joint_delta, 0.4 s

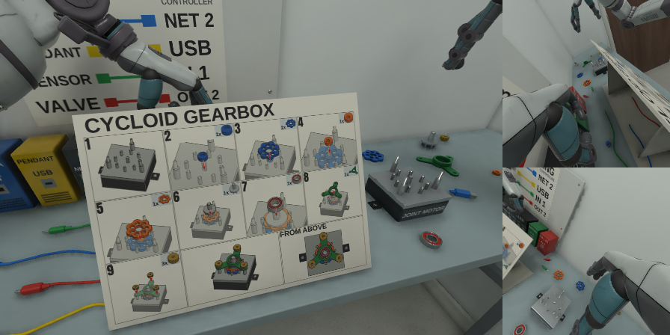R joints 31 79 60 116 90 -109 17, 467 -577 1162, 0 0 -100, 100 0 0, 119, tips 21 -13 152, 30 130 154, 6 130 155. L joints 126 24 -70 89 108 -78 -24, 717 -102 1032, -5 1 -100, 3 100 1, 16, tips 24 -32 133, 26 -83 135, 8 -55 93. Torso joints 280. Base. Camera 258 -38 1248, 75 -35 -56, -42 -91 0

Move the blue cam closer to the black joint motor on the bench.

R500500500500501500500500 L431485504480518464214497t501497499i501506498m500500498 B500500500
